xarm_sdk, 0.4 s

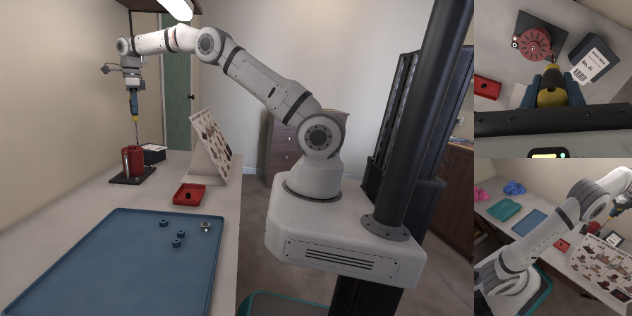R 750 -175 1048, 0 -1 -100, 62 -79 0, 31. Base. Camera 156 613 1164, 19 -93 -31, -97 -22 6
arm.set_servo_cartesian([749.6, -174.8, 1047.6, 179.8, 0.4, 38.0])
arm.set_gripper_position(243)
base.move(0.0, 0.0, 0.0)

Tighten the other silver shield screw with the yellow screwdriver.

arm.set_servo_cartesian([749.1, -174.6, 1042.3, 179.7, 0.4, 21.3])
arm.set_gripper_position(169)
base.move(0.0, 0.1, 0.0)
